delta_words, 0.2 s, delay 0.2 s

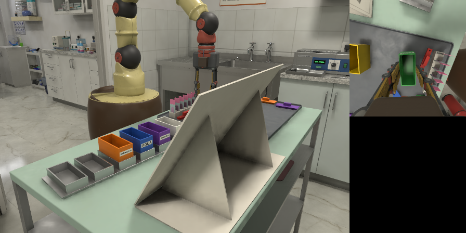R 119 265 998, 1 100 -1, -92 1 39, 45. Base. Camera 1226, 0 32 95, 100 0 0

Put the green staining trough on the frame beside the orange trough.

R left 51 up 50 near 62 ccw 11 tipright 1 close 8 B500500500
